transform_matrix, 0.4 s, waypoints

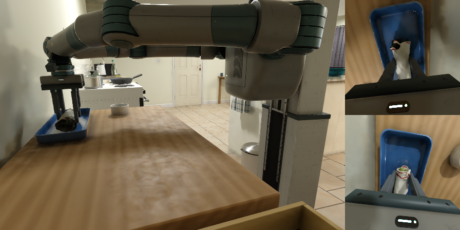R 775 -131 35, -1 0 -100, -98 -22 1, 44. L 754 -38 36, -1 1 -100, 98 22 0, 46. Base. Camera 440 742 235, -10 -96 -24, -99 11 -2
right matrix: 0.215 -0.976 -0.009 0.775 -0.976 -0.216 0.004 -0.131 -0.006 0.008 -1.000 0.035; gripper: 0.044
left matrix: -0.216 0.976 -0.006 0.754 0.976 0.216 0.008 -0.038 0.010 -0.004 -1.000 0.036; gripper: 0.046
base: 0.000 0.000 0.000

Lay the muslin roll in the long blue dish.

right matrix: 0.213 -0.977 -0.006 0.775 -0.977 -0.213 0.002 -0.131 -0.004 0.006 -1.000 0.022; gripper: 0.043
left matrix: -0.216 0.976 -0.003 0.755 0.976 0.216 0.007 -0.038 0.008 -0.002 -1.000 0.024; gripper: 0.045
